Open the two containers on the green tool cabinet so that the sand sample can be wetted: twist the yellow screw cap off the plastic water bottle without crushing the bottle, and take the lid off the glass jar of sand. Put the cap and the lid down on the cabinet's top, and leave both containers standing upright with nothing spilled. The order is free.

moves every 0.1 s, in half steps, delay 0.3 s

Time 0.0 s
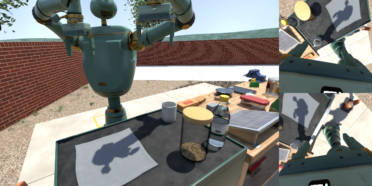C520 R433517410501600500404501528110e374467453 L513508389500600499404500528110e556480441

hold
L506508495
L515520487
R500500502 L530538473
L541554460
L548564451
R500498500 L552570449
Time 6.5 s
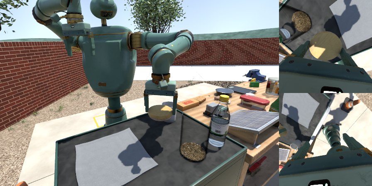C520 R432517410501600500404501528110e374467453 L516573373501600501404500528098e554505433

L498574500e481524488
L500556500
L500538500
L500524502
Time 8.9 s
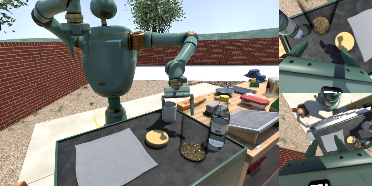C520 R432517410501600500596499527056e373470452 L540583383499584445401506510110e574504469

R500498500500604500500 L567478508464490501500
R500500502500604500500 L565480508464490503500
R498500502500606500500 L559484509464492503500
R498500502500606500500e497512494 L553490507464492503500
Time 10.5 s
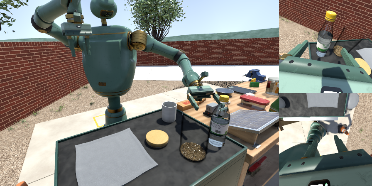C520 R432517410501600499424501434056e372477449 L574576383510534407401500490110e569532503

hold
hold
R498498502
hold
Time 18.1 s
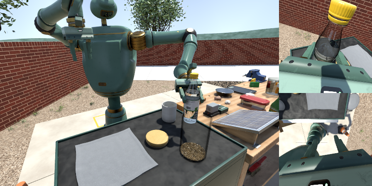C520 R435521405501600500425501434056e377480448 L548564377494535406400500507060e576499480

R512524477 L389504514500514502500
R510520479 L389506512500514500500
R510518481 L388506510500514500500
R511516483 L390508510500514502500
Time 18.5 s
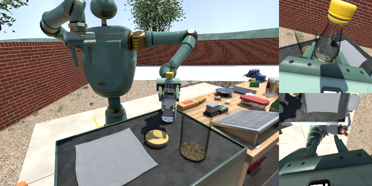C520 R438526400500600500425500434056e385483447 L526563380485534407401500517060e575502473

R509514485 L390508510500514502500
R505510488 L390508510500514500500
R503508492 L390508508500514500500e447540422
R503508494 L390510508500514500500
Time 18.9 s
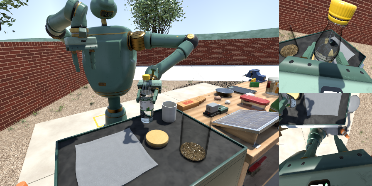C520 R441531395500600500425501434056e391486446 L499566383474534410404500528060e570509458

R504506496 L390508508500514500500
L392510510500512500500
L392510510500512502500e424538441
L396510507502512500500e423530447
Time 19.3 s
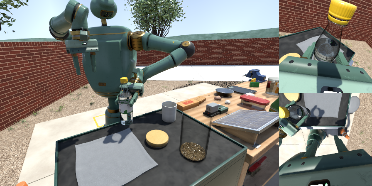C520 R442533393500600500425500434056e395487447 L477568384466534412407500536060e559519441

L406508507502512500500e428526458
L430506506500510500500e445520473
L456502506500506500500e464510483
L482500504
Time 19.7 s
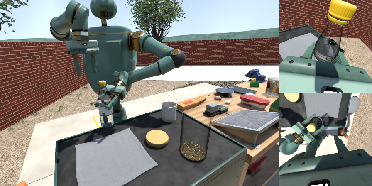C520 R442534392500600500425500434056e396488447 L450571385457534416411500546060e542528428

hold
hold
hold
hold
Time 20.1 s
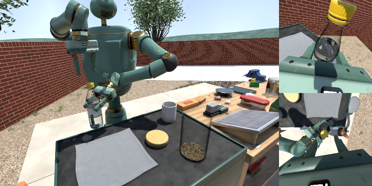C520 R442534392500600500425500434056e395488447 L439572386453535419413500550060e534531423

R502516500500502500500
R506534499500504500500
R506544499500504500500 L500498502
R506546499500504500500
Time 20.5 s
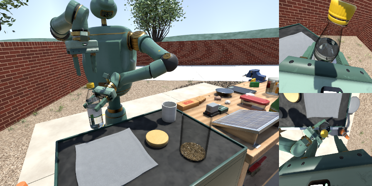C520 R442534392500600500425500434056e395488447 L439572386453535419413500550060e534530424

R504542500498504500500
R500534502498504500500
R498518502500502500500
hold
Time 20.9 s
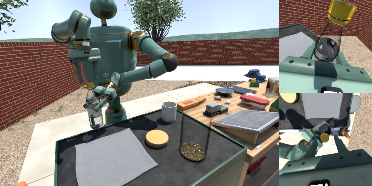C520 R443542391500600500423500436056e396493446 L439572386453535419413500550060e534531424

hold
hold
R500498502
hold
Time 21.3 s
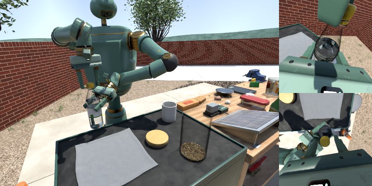C520 R443548391500600500422500438056e395496445 L439572386453535419413500550060e534531424

hold
R500500502500500500466
hold
hold
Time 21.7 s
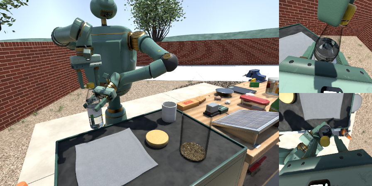C520 R444548391500600500422500438056e395496445 L439572386453535419413500550060e534531424

hold
hold
hold
R500498502500492500500
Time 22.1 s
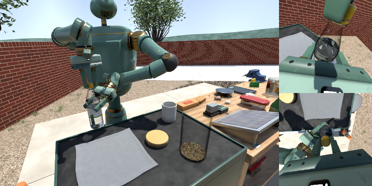C520 R444548391500600500422500438030e395496445 L439572386453535419413500550060e534531424

R500496502500476500500
R498496502500448502500
R498496502500416502500
R498496502500396500500
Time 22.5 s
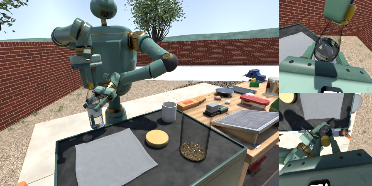C520 R444548391500600500422500438030e395496445 L439572386453535419413500550060e534531423

R498498500500390500500
R498498500500392502500 L500498504498502500500
R498498500498394502500
R498498500498394502500
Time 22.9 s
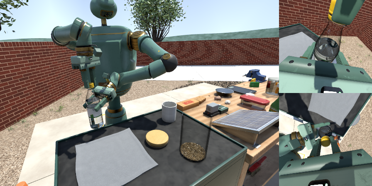C520 R444548391501600500468500405030e395495446 L439572386454535418413500549060e533531423

R496496498498394502500
R498498498498394502500
R498498498498394502500
R498498498498394502500
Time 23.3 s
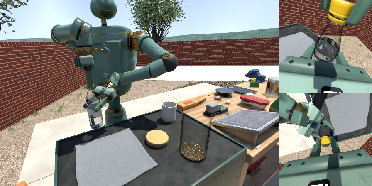C520 R444548392501600501548500412030e395493446 L439572386453535419413499550060e534531423

R498498496498394502500
R498498496496394502500
R498498496496394500500
R500498498496394500500
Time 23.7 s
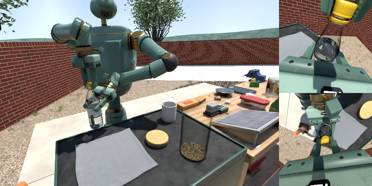C520 R444548392501600501597499475030e396492446 L439572386453535419413499550060e534531424

R500498498496394502500
R502500496496394500500
R502500496496394500500
R502498496496394500500
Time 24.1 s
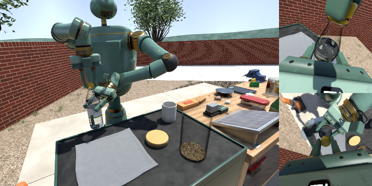C520 R443547392501600502585498553030e396491446 L439572386453534419413499550060e534531424

R502500498496394500500
R502500498498394500500
R502500498498394498500
R502500498498394498500
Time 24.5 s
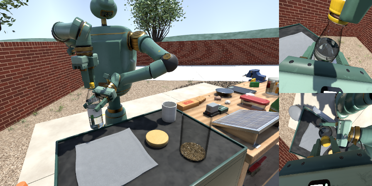C520 R443547392500600502519498598030e397490447 L439572386453534418413499549060e534531424

R502500500498394498500
R502500500498394498500
R502500500500394500500
R502496502500418500500
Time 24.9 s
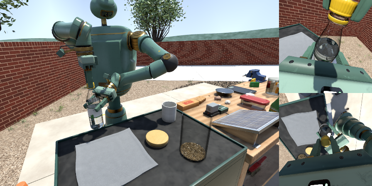C520 R443547392500600501450499587030e397489447 L439572386453534418413500550060e534531424

R502488502500462500500
R500476502
R500462502
R500466502
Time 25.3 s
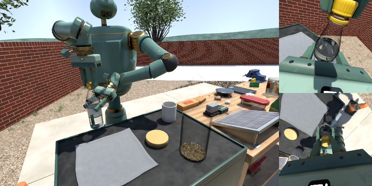C520 R443547391500600500403500525030e397489447 L439572386453534419413500550060e534531424

R500482502500500500500
hold
hold
L522500500500498500500
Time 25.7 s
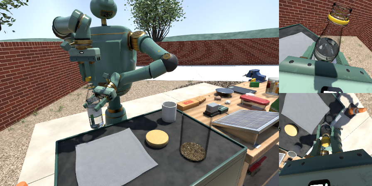C520 R444541391500600500401500516030e398485448 L439572386453534419413500550060e534531424

L548502500500496500500
L574504499500494500500
R502502502 L596504497500490500500e568474540
R498518500498500500500 L608504496498488500500e573466548
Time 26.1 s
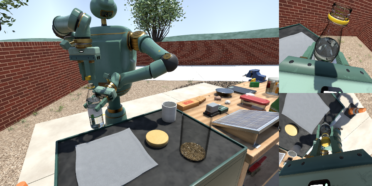C520 R443540391500600500401500516030e398485448 L441572386454534418413500549060e535530424

R492540497496500498500e479526490 L610500496498488500500e569464556
R487564491496500498500 L610496496500488500500e570460562
R485586489494500499500 L610490494500488500500e564460568
R483596489492500499500 L610482494500488500500e557456571
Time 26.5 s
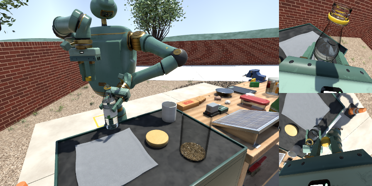C520 R444541391500600500401500516030e398486447 L458574386458534416411500545060e550525433

R483600489492498499500 L608478494500488498500e551452572
R483600488492500499500 L608474494498488498500
R483600488490500499500 L608472492498486500500
R483600488490500499500 L610472492500486500500
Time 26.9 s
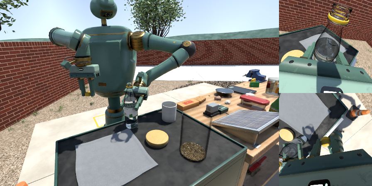C520 R440560389501600496401502516030e392496445 L486572384467534412406499535060e564516448

R483600488492500497500 L610474490500486500500
R483598489492500497500 L610476490498486498500
R485594489492500499500 L609480488498486498500
R491578493 L611488486500484500500
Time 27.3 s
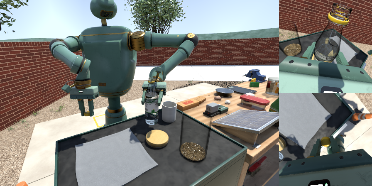C520 R437583386502599489401503516030e390510445 L510567382475535409403500526060e573506466

R498560496 L611494484500484500500
R500540500 L611502480498484498500
R498524502 L608512476498482498500
R498510500498498500500 L603520467500482500500
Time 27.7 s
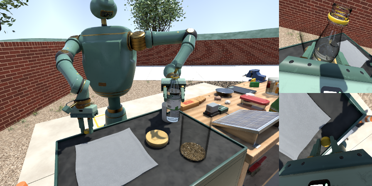C520 R434604383503599486401505516030e394524448 L535563379485534407401500515060e575500478

L597532459502482500500
L586542448500480500500
L573550445500482500500
L548554457500488500500
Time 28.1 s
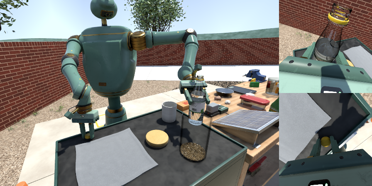C520 R434608383502599484401505516030e398528450 L559566374497534406400500503060e576501479

L526552478500492500500
L509538491
L500526498502498498500
L496514500
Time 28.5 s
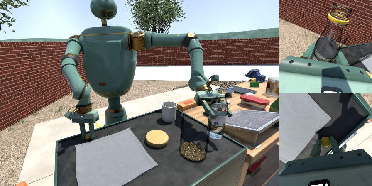C520 R434609383502599485401504515030e398528450 L575577363508534406400500492060e573507466

hold
hold
R498506500500500498514 L498500498502500502528
R498498500 L500496500
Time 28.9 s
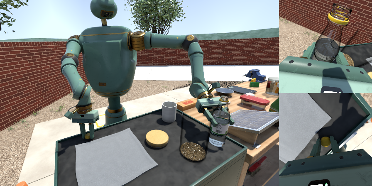C520 R434609383502599484401505515030e398528450 L577583362510534406401501489060e571509461

R496486500 L499492510500502500500
R496470500 L496488522
R498448502 L495484537
R500430502 L494482547
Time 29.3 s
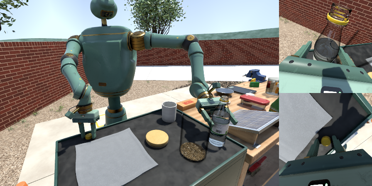C520 R434608383503599485401505515044e397528449 L577583361510535407401500489088e571509461

R500414500 L493476561
R500408500 L493472573
R498424502 L491470577
R498448502 L490472571
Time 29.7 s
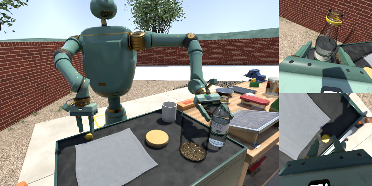C520 R434600383503599484401505515044e390520446 L576581367510534407401500490088e574506468

R500474500 L493480553
L497486532
L497494516
hold
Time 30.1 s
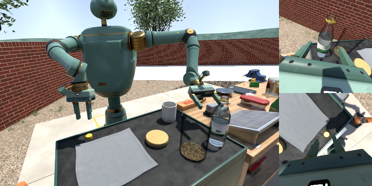C520 R434582384503599484401506515044e385509444 L574574385510534407401500490088e576499482

hold
L500498500
hold
hold
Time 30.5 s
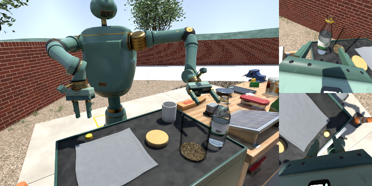C520 R434581383503599484401506515044e385508444 L574573390509534407400500490088e576497487

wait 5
R500498500500502500500
hold
R500500502
hold
hold
hold
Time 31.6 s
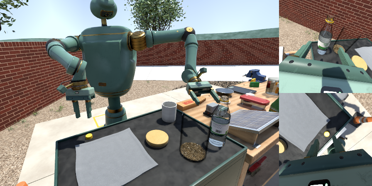C520 R434581383503599484401505516044e386508444 L574572390509534407400500490088e576497487

hold
hold
hold
hold
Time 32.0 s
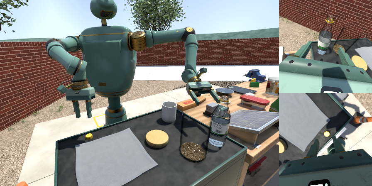C520 R434581383503599484401505516044e385508444 L574572390509534407400500490088e576497487

done
